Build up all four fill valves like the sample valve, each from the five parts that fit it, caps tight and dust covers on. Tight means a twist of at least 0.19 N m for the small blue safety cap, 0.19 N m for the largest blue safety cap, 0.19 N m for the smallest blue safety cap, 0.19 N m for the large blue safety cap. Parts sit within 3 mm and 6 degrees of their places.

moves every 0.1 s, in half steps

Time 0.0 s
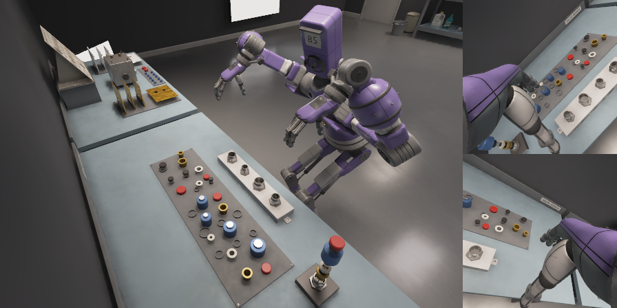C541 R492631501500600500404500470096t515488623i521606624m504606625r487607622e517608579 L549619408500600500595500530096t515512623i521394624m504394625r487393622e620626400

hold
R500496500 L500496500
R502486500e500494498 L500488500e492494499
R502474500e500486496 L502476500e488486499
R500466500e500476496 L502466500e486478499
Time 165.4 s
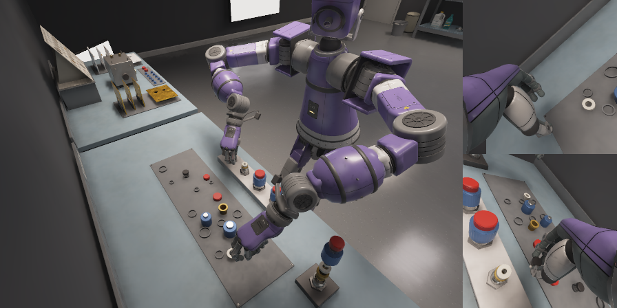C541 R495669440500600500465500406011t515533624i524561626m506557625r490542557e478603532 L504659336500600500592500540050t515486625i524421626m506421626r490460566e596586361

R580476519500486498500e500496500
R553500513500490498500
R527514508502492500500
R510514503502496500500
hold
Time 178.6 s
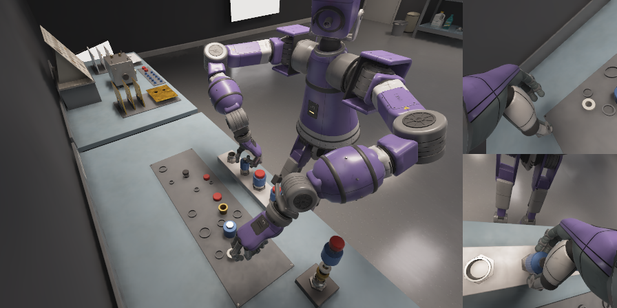C541 R506678443467594500594533500047t515516624i524577625m507577625r490541566e478591500 L504659336500600499592500540050t515486625i524421626m506421626r490460566e596586361

R497502506500388500500
R497502506500390500500e508498473
R494500505498388500500
R494500503498390500500e506486477
R494500503500392500500
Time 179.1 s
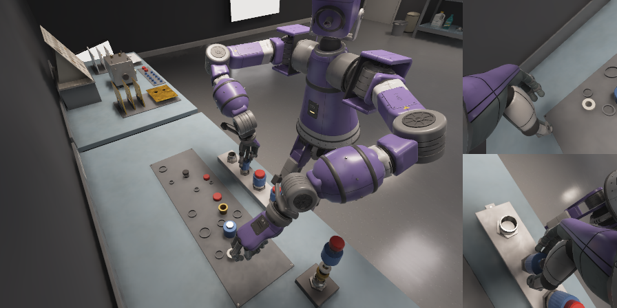C541 R505678443486594469540534585047t515516624i524577625m507577625r490541566e480590494 L504659336500600499592500540050t515486625i524421626m506421626r490460566e596586361

R492500501500392500500
R494500499500406500500e505484489
R496500498500426500500
R498500500500458500500
R500500500500486500500
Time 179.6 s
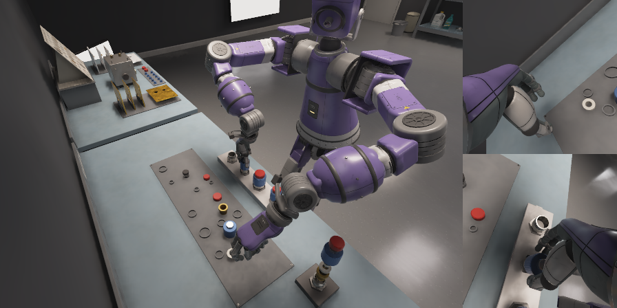C541 R505678443511594468471534590047t515516624i524577625m507577625r490541566e480587492 L504659336500600500592500540050t515486625i524421626m506421626r490460566e596586361

R500500500
hold
Rt500503500i500497500m500497500
R500500500500502500500t500508500i500491500m500491500
R500500500500504500500t500512500i500488500m500488500
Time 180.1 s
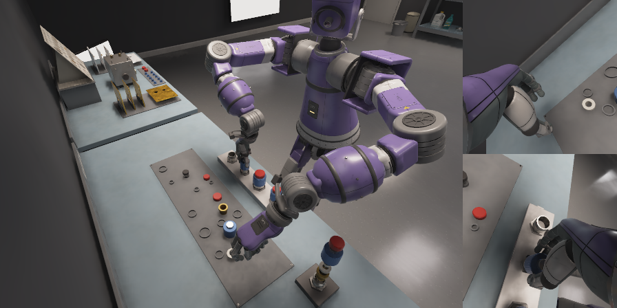C541 R505678443511594468471534589038t515518624i524571626m507572626r490541566e480587492 L504659336500600499592500540050t515486625i524421626m506421626r490460566e596586361

Rt500499500i500488500m500488500
R500500500500504500500t500503499i499501499m500500499r500500499
R500500498500504500500t501510498i499501499m499499498r500500497
R502500498500506500500t501516498i499500499m499498498
R502500500500520500500t502513498i499497499m500496498r500500497
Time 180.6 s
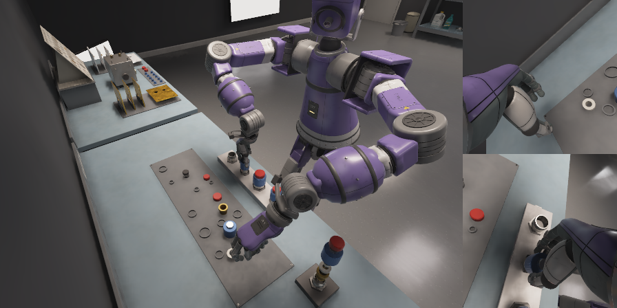C541 R505678443509594467476534591036t515520624i524571625m506571625r490541564e481587491 L504659336500600500592500540050t515486625i524421626m506421626r490460566e596586361

R502500502500536500500t501512498i499494499m500493498r500500497
R502502502500554500500r500500497
R504500502500568500500r500500497e499508506
R506500499500586500500t502512498r500500497
R506500497500600500500e495510514
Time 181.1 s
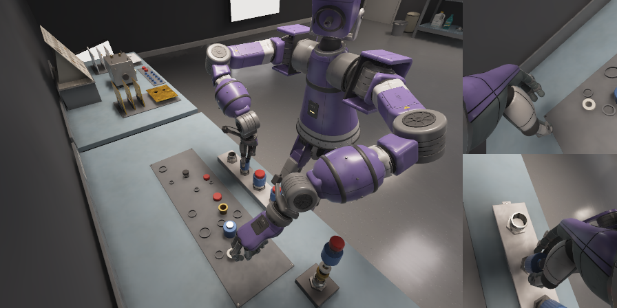C541 R506678443488594469534533588036t514520624i524570625m506571625r490541559e480590493 L504659336500600500592500540050t515486625i524421626m506421626r490460566e596586361

R506502497500608502500r500501498
R504502496500610502500e492508523
R501502494498608500500
R499500492498610502500r500501499e491500529
R499500492500610502500e492494527
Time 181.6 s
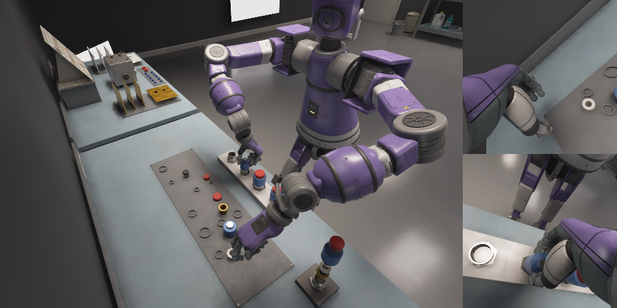C541 R506678443467594495593534517036t514520624i524570625m506572625r490542557e478592498 L504659336500600499592500540050t515486625i524421626m506421626r490460566e596586361

R497502492500610502500e492490527
R495502492498612502500e495486529
R493502495498610502500e494484527
R491502495500612502500
R490502497500612502500
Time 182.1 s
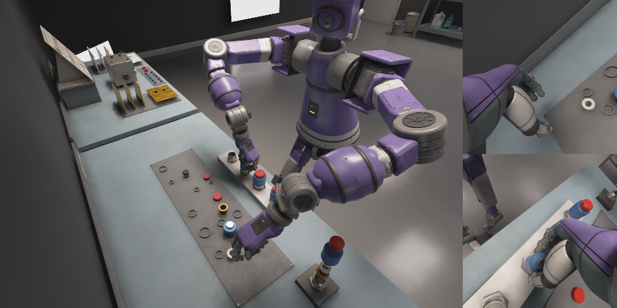C541 R506678442479594526562534429036t515520624i524571626m506572625r490543556e477589504 L504659336500600500592500540050t515486625i524421626m506421626r490460566e596586361

R490502499500608502500e496508526
R488502499502610502500e496520526
R488502501502612504500
R488502503502612504500
R488502505502610504500
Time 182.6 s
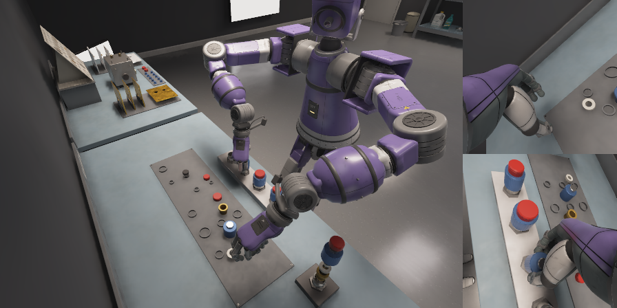C541 R505678442512594533472535410036t516521624i524571626m506572625r490543556e476593510 L504659336500600500592500540050t515486625i524421626m506421626r490460566e596586361

R491502507502610502500e502524498
R493502507502608502500e503520490
R493502509502610502500e505524484
R495502509504610502500e504526480
R497502508504610502500t498511498r500501499e506528477
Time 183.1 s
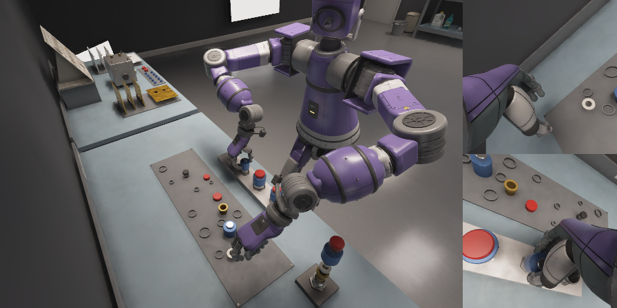C541 R505679442534594508409535477036t516520624i524571625m506571625r490543556e477599508 L504659336500600500592500540050t515486625i524421626m506421626r490460566e596586361

R497502510502612502500e508530477
R499502510502608500500e508528479
R501500508502594500500m500495499e507526483
R503500506502576500500e507522487
R500500502500542500500
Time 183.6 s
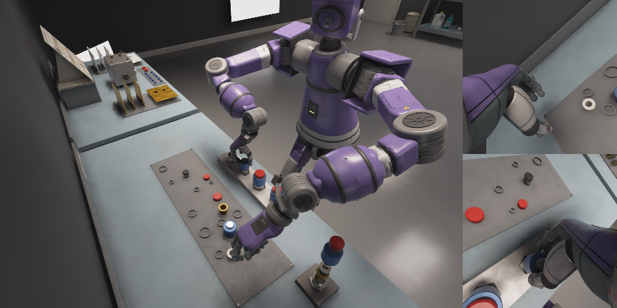C541 R505679443528594481422534553035t514519624i524570625m506570625r490543556e479607503 L504658336500600499592500540050t515486625i524421626m506421626r490460566e596586361

hold
Rt502513498m500496499
hold
Rt502510498i500497499m500497499
R500500500500498498500t501503500i500499500m500499500
R498500500500496498500t500499500i500501500m500501500
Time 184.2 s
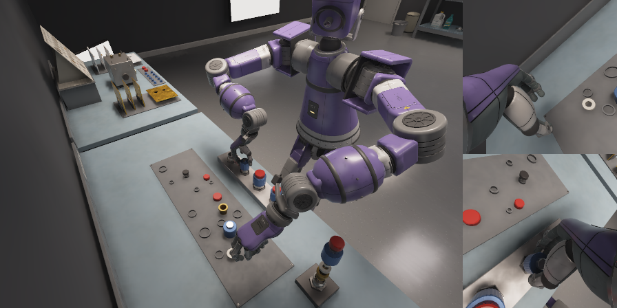C541 R505679443528594481423534554037t514518624i524570625m506570625r490543556e479607503 L504659336500600500592500540050t515486625i524421626m506421626r490460566e596586361

R498500500500496500500t500499500i500501500m500501500
R500500500498490500500t500499500i500502500m500502500
R500500498498466500500t500499500i500503500m500503500
R498500496500440498500t500496500i500506500m500507500r500499502
R497500494500416498500t501496500r500499505e493474513
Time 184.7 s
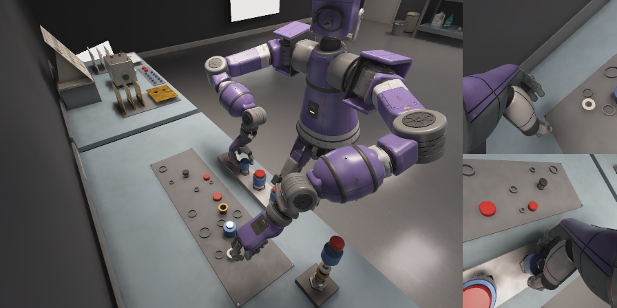C541 R505679443534594491410535526046t514514625i524575625m506576625r490543557e478606504 L504659336500600500592500540050t515486625i524421626m506421626r490460566e596586361

R499500494500396500500t501499500i500504500r500499505
R501500494498390500500t501502500r500499505e492468521
R503500494498388498500r500499505
R503498494500388498500r500498504
R504500496500390500500r500499503e495472514
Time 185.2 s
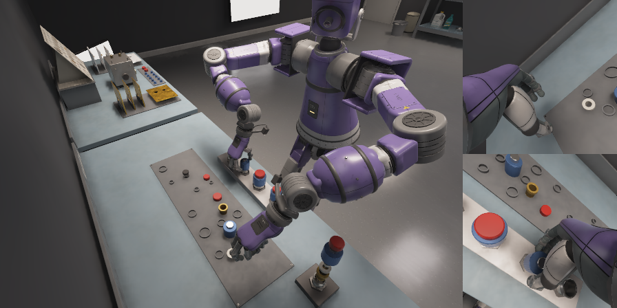C541 R505679442528594521425535444047t515515625i524578625m506578625r490541564e477598509 L504659336500600500592500540050t515486625i524421626m506421626r490460566e596586361

R504500496498388500500
R506500497500388498500
R508500499500388498500e500472496
R508498499498388498500e501472486
R506500499498388498500
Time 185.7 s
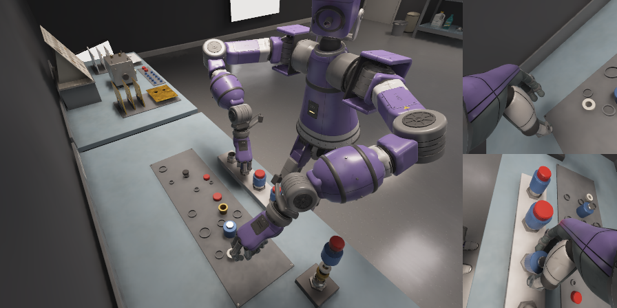C541 R505679442493594534520534408047t515515625i524578625m506578625r490540566e476590509 L504659336500600499592500540050t515486625i524421626m506421626r490460566e596586361

R506500503500390498500
R504498504500386500500
R505500506500388500500
R505502506500388500500e506512477
R503500506500388498500
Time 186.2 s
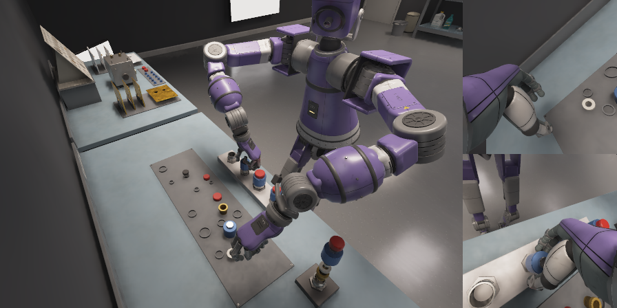C541 R506679443469594514586534463047t515515625i524578625m506578625r490540566e477592504 L504659336500600499592500540050t515486625i524421626m506421626r490460566e596586361

R501500506500388498500e506508473
R499502508500386500500
R497500506498390500500e507498471
R496498504500390500500
R496500504500386500500
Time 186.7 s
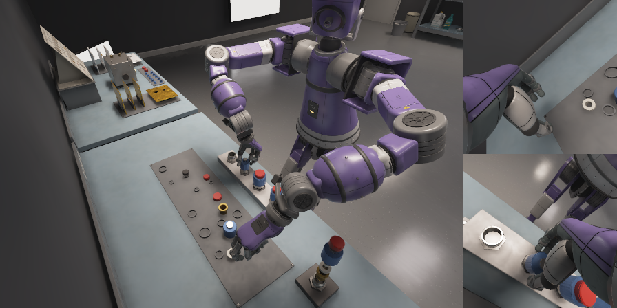C541 R506679443475594477570534563047t515515625i524578625m506578625r490540566e479592497 L504658336500600499592500540050t515486625i524421626m506421626r490460566e596586361

R494502505500386500500e508492475
R492500503500388500500
R492498501500392500500e505482484
R494500501500404500500e503484488
R496500500500424500500
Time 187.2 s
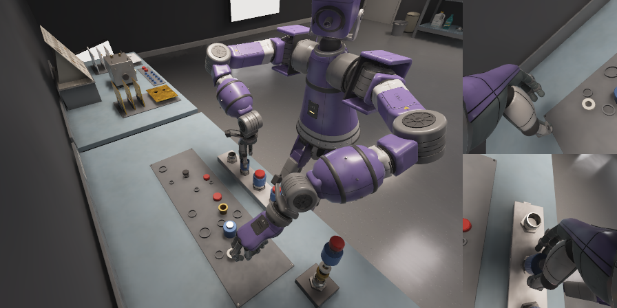C541 R505679443503594466494534594047t515515625i524578625m506578625r490540566e480589492 L504659336500600500592500540050t515486625i524421626m506421626r490460566e596586361

R498500500500458500500
hold
hold
Rt500503500i500497500m500497500
R500500500500502500500t500509500i500492500m500492500
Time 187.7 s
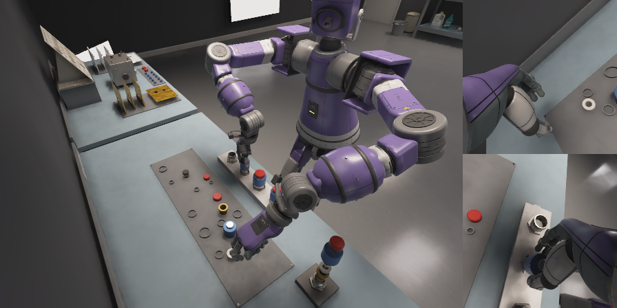C541 R505679443509594467477534591044t515517625i524576625m506576625r490540566e480589492 L504659336500600499592500540050t515486625i524421626m506421626r490460566e596586361

R500500500500504500500t500512500i500488500m500488500
R500500500500504500500t500499500i500488500m500488500
R500500500500504500500t501503499i500501500m500500499
R500500500500508500500t501509498i499501499m500499498r500500499
R502500498500520500500t501516497i499500499m500498498r500500497
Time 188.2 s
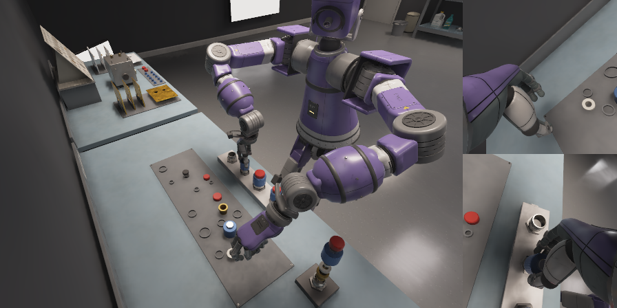C541 R505679443507594467482534593036t514519624i524570625m506571625r490540565e480589492 L504659336500600499592500540050t515486625i524421626m506421626r490460566e596586361

R502500500500536500500i499497499m500496499
R504500502500554500500t502513498i499495499m500494498r500500497e498506504
R504502502500568500500m500493498r500500497
R506500499500586500500
R506500497498602500500r500500497e496510518
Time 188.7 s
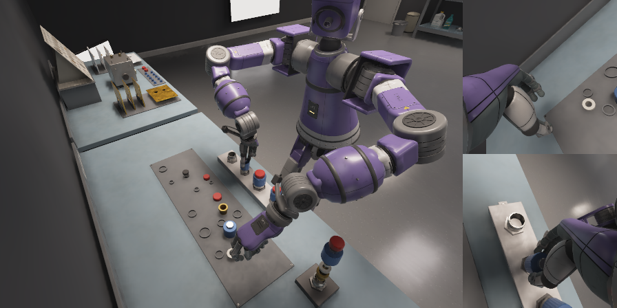C541 R506679443486594470541533585035t515521624i524570625m507571625r490541560e480592493 L504659336500600500592500540050t515486625i524421626m506421626r490460566e596586361

R504502498498610502500
R504500496500608502500r500501497e492506523
R503502494500610500500
R501500492500612500500e491500529
R497500492498612502500r500501499e493492531
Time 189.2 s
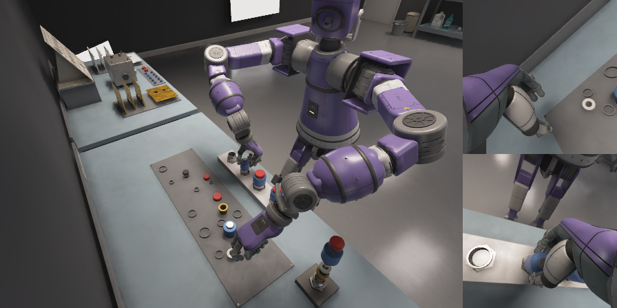C541 R506679443467594498594533510035t515521624i524570625m507572625r490542557e478593499 L504658336500600499592500540050t515486625i524421626m506421626r490460566e596586361

R497502492498610502500e495490529
R495502494500608502500e495488529
R493502495500608502500
R491502495500612502500
R490502497500612502500e496486518
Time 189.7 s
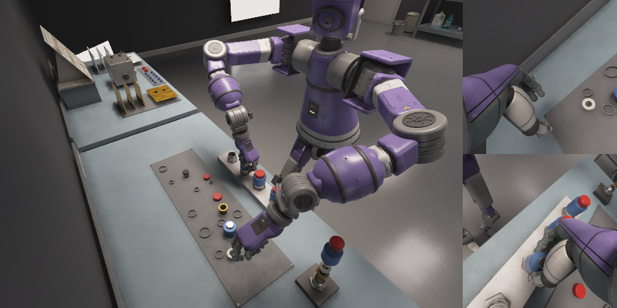C541 R506679442480594528557534426035t515521624i524571625m507572625r490542556e477591506 L504659336500600500592500540050t515486625i524421626m506421626r490460566e596586361

R490502499500610502500e497490514
R490502499500610502500
R488502501502612502500
R490502503502610504500
R490502505502612504500t499511498m499492498r499501499e500524502
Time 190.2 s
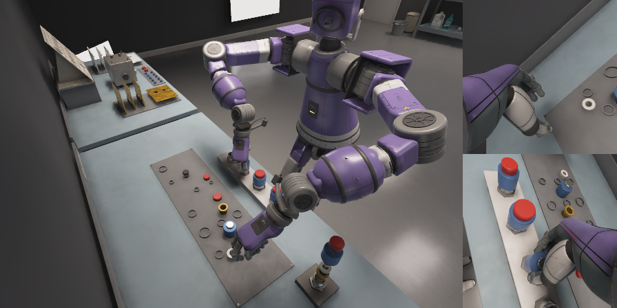C541 R505679442513594532466534412035t516521624i524571625m507572625r490542556e476593510 L504659336500600500592500540050t515486625i524421626m506421626r490460566e596586361

R491502507502610502500e502522496
R491502507502612502500e503524490
R493502509502610502500e505526484
R495502509502608500500e506526479
R497502508504608500500e506528477
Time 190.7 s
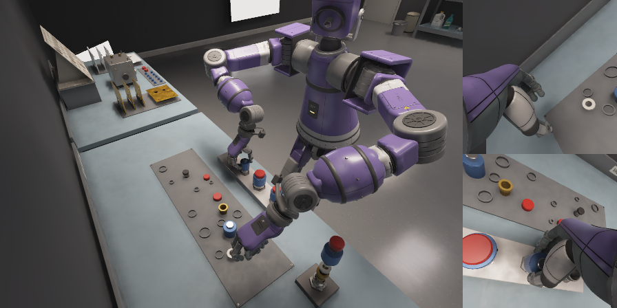C541 R505679442534594505408535483035t516520625i524570625m506571625r489543556e477599507 L504659336500600500592500540050t515486625i524421626m506421626r490460566e596586361

R499502510504612500500t498512498i500495499m500494499e508530477
R501502510502608500500e508530479
R501500508502594500500e509526485
R503500506502574500500e507522489
R500500504500542500500
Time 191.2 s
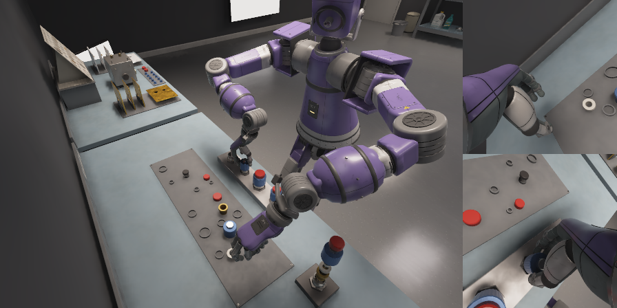C541 R505679443527594479426534558035t514520625i525569625m506571625r489543556e479607502 L504658336500600500592500540050t515486625i524421626m506421626r490460566e596586361

R500502502500516498500
hold
R500500502t502513497i499497499
Rt501510498i499498499m500496499
Rt500503500i500499500m500499500
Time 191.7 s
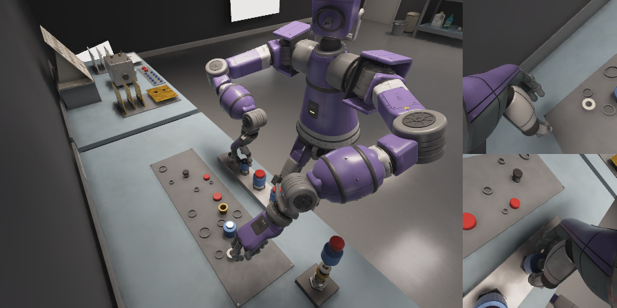C541 R505679443526594479428534560035t514519624i524569625m506570625r489543556e479607502 L504659336500600500592500540050t515486625i524421626m506421626r490460566e596586361

R500500502500496500500t499500500i500501500m500501500
R500500500500494500500t499499500i500501500m500502500
R500500500500488498500t500499500i500502500m500503500
R498500498498466498500t500498500i500503500m500503500
R498500496498438498500t500496500i500507500m500505500r500499502e493480511
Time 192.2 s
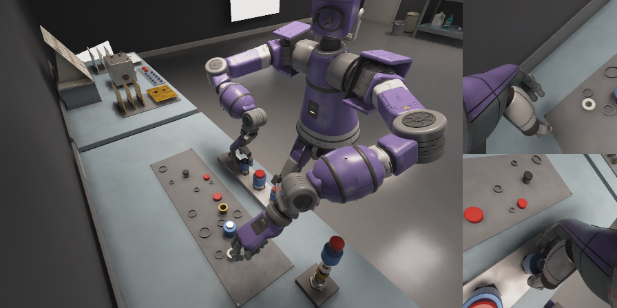C541 R505679443529594482421534551041t514516625i525571625m506573625r489543556e479607503 L504659336500600500592500540050t515486625i524421626m506421626r490460566e596586361

R497500494500412500500r500499505
R499500492500394500500t501500500m500503500e491470517
R501500492498388498500i499501501r501499505e492468523
R501498494498386498500t501502500r501499505e492470525
R504500496500386498500i499500500r500499504
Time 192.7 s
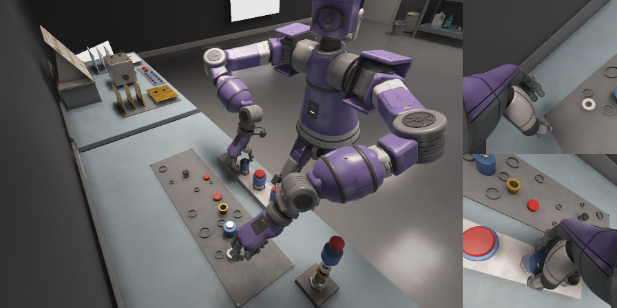C541 R505679442531594517417535456047t515515625i524578626m506578625r490541564e477599507 L504659336500600500592500540050t515486625i524421626m506421626r490460566e596586361

R504500496500388500500r500499503e495474516
R504498496498386500500
R506500495498388498500e498470504
R506502497500386498500
R506500499500386498500
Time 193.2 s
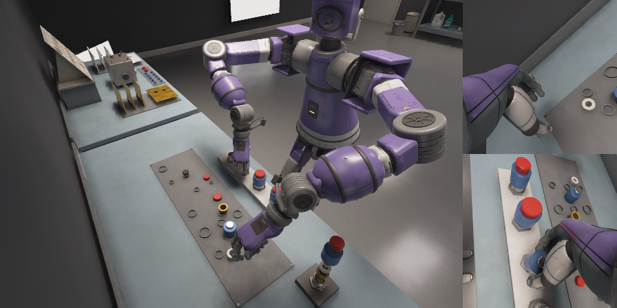C541 R505679442501594535498535406047t515515625i523578625m506578625r490540566e476592509 L504659336500600499592500540050t515486625i524421626m506421626r490460566e596586361

R506498501500388498500
R506498501498392498500
R506500503498390500500e502498480
R507502505500388500500
R505500506500384500500
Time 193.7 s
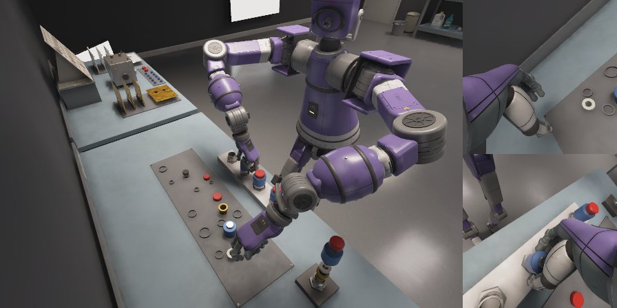C541 R506679443471594519580534450047t515515625i523578625m506578625r490540566e477590504 L504659336500600499592500540050t515486625i524421626m506421626r490460566e596586361

R503498506500386498500e506512477
R501500508500386498500
R499500506500384500500e507506471
R499502506500386500500
R497500506500384500500e509496471
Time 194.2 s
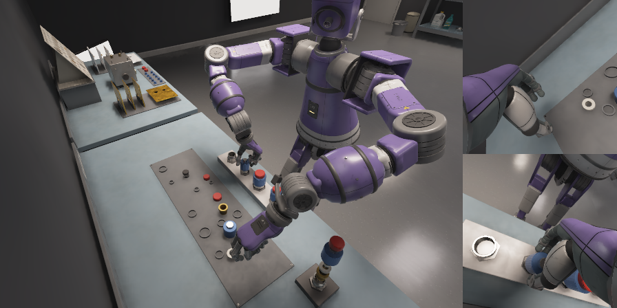C541 R506679443471594484583533545047t515515625i523578625m506578625r490540566e478593498 L504659336500600500592500540050t515486625i524421626m506421626r490460566e596586361

R495500507500384500500
R492500503498388500500e508488475
R494502503500388500500e506486477
R494500501500390500500
R494500501500402500500
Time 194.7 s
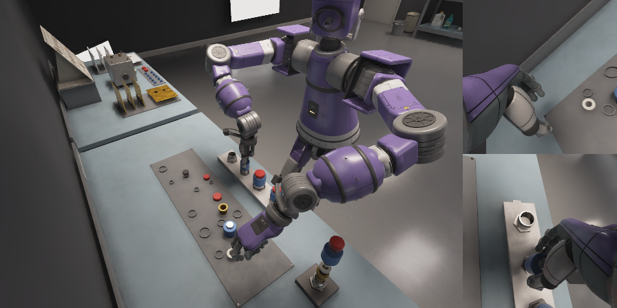C541 R505679443500594466503534594047t515515625i523578625m506578625r490540566e480590492 L504659336500600499592500540050t515486625i524421626m506421626r490460566e596586361

R494500501500420500500e503484492
R498500500500452500500
R500500500
R500500498500498500500
hold
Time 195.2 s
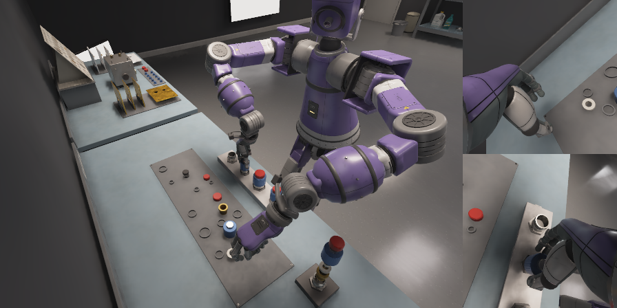C541 R505679443510594467475534591047t515515625i523578625m506578625r490540566e480588491 L504659336500600499592500540050t515486625i524421626m506421626r490460566e596586361

Rt500503500i500498500m500498500
R500500500500502500500t500506500i500495500m500495500
Rm500495500
R500500500500504500500t500501500i500495500m500495500
R500500502500504500500i500496500m500495500
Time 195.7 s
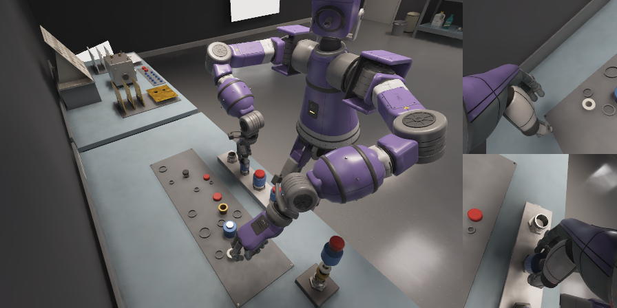C541 R505679443509594467476534591039t515519625i523572625m506572625r490540566e481588491 L504659336500600499592500540050t515486625i524421626m506421626r490460566e596586361

R500500502500504500500i500495500m500498500
Ri500495500m500501500
R500500500500504500500t501514497i500496499m500495498r500500499
R500500500500506500500t502527493i499491497m500489496r500500497
R502500500500520500500t503527493i498490497m500488496
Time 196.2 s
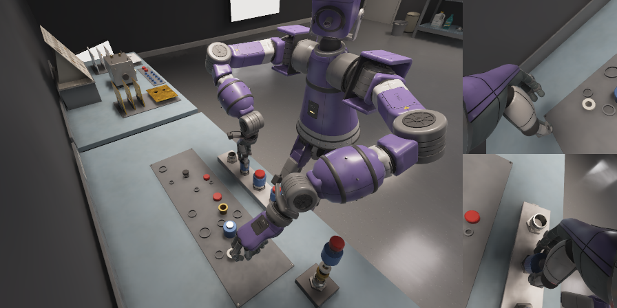C541 R505679443507594467482534592035t514520624i524569625m506571625r490540564e480588491 L504659336500600500592500540050t515486625i524421626m506421626r490460566e596586361

R502500502500534500500t503527493i498489497m500487496r500500497
R504500502498552500500t504529492i498487497m499485495r500500497
R504500500498570500500t504533490i498486496m499484494e497508508
R506500499498590500500t504534489i498485496m499483494r500500497
R506500497498606500500m500483494e494510519
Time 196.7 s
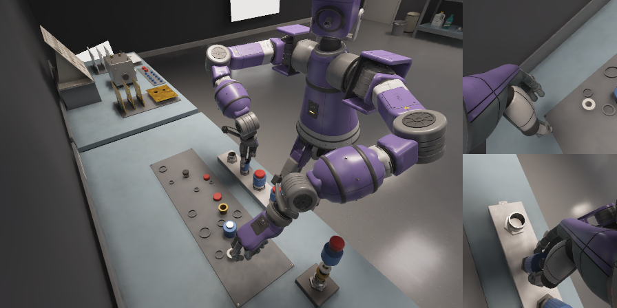C541 R506679443486594470541533585034t515521624i524569625m505571625r490540559e480591493 L504659336500600500592500540050t515486625i524421626m506421626r490460566e596586361

R506500495498614500500r500501497
R503500494498616502500
R501500494498620502500e491502529
R501502492498618502500i498485495m500482493r500501499
R497502492500616504500
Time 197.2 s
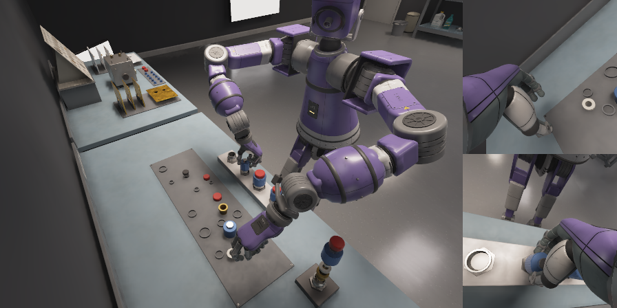C541 R506679443467595500594533504033t515521624i524569625m506571625r490542557e478593499 L504659336500600499592500540050t515486625i524421626m506421626r490460566e596586361

R495502492500618504500e495486529
R493502493498616504500e496478524
R491502495500616504500e496478522
R492502497502614504500e495502529
R490502497502612504500e495514529
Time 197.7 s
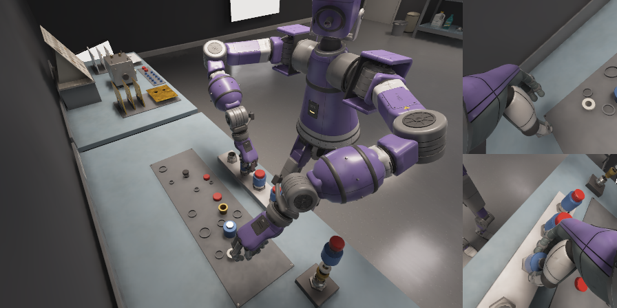C541 R506679442485594529549533419034t515522624i524569625m506572625r490542556e477591507 L504659336500600500592500540050t515486625i524421626m506421626r490460566e596586361

R488502499502612504500
R488502501502612504500
R488502503504614504500
R488502505506614503500e502522500
R491502507506616503500e503522492
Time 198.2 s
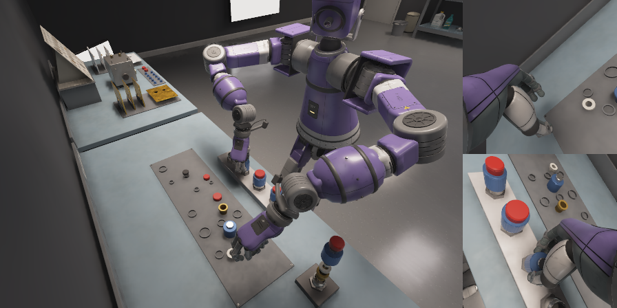C541 R505679442518594529453534418034t517521624i524569625m506572625r490542556e476597512 L504658336500600500592500540050t515486625i524421626m506421626r490460566e596586361

R491502509504616502500e505524486
R493502509504604502500e504524482
R495500509504590500500t500533489r500501499e504522480
R495500509504578500500e504518482
R497500508504576498500e507518483
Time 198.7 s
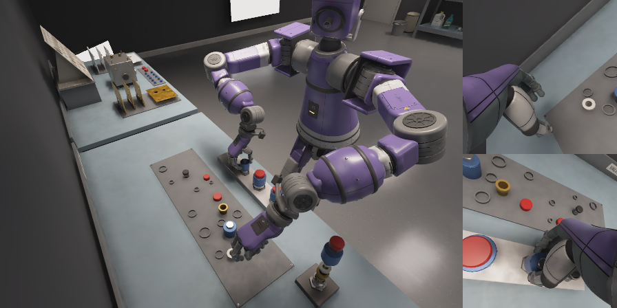C541 R505680442533594505407533483034t515521624i525569625m506571625r490543556e477603508 L504659336500600500592500540050t515486625i524421626m506421626r490460566e596586361

R497500508504570498500e507518485
R497500508504564498500e507518487
R499500508504560498500e505516489
R499500510504556498500t508533489e505514491
R499500508502550498500t511533489e503514494
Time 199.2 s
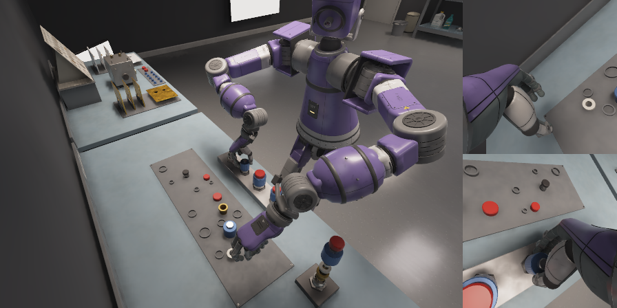C541 R505680442531594487413533535032t507522624i525568624m507571625r490543555e479607504 L504659336500600500592500540050t515486625i524421626m506421626r490460566e596586361

R499500508502546496500t513533489e504512496
R501500506502540496500
R501500506502532496500t515533489
R500500504502522496500
Rt517534489i496486496
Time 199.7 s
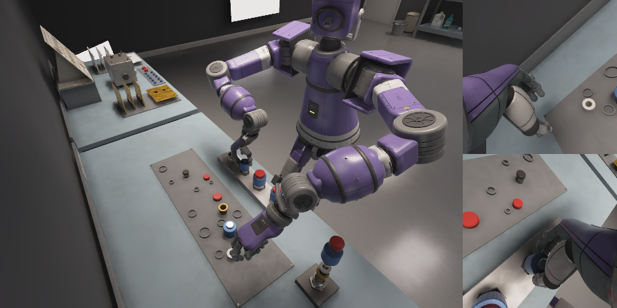C541 R505680443526594479426533558033t507521624i525567624m507571625r490543555e480610503 L504659336500600500592500540050t515486625i524421626m506421626r490460566e596586361

hold
Rt518534488
Rt515531491i497487496m499483494
Rt503515497i499494499m500492498
R501500506500504496500t493500499i501500500m501500500
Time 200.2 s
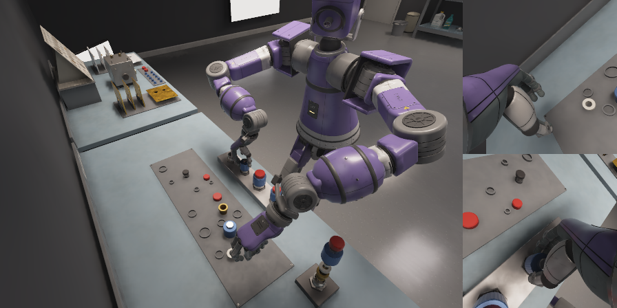C541 R505680442526594479426533559034t514520624i525568625m507571625r490543555e480610503 L504659336500600500592500540050t515486625i524421626m506421626r490460566e596586361

Rt493499499i500501500m500501500
R500500504500504498500t495500499i500502500m500502500
Rt497500500i500503500m500503500
R502500502500498498500t498498500i500504500m500505500
R500500500500496498500t502496500i499507500m500505500r500498504
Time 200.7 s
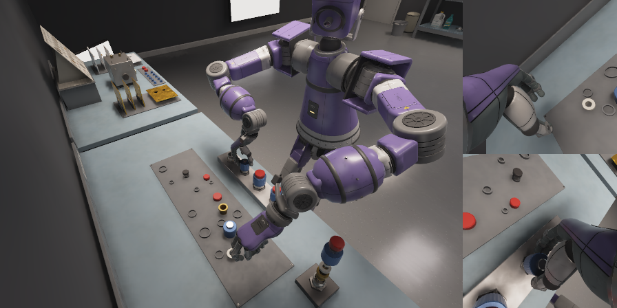C541 R505680443527594478428534560043t508516624i525572625m507576625r490543556e480610503 L504659336500600500592500540050t515486625i524421626m506421626r490460566e596586361

R500500500500496500500t505498500m500502500r500497506
R502490498509498511500t506500500m500501500r500498508
R504476496520498526500
R503452494527492534500t502502500i500500501r500500504e517458418
R497430494528484538500e517440420
